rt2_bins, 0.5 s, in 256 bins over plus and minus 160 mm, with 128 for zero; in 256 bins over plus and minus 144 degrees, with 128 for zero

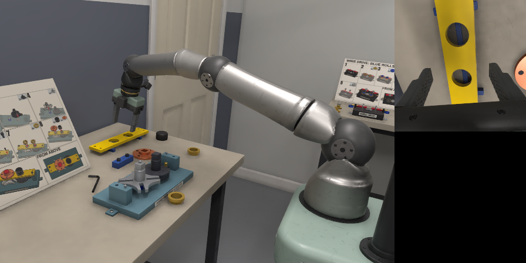R 793 -167 941, 20 -1 -98, -98 8 -20, 76. Camera 52 833 1360, 38 -86 -33, -90 -43 8

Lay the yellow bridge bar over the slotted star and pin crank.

0 130 128 115 128 128 128 90
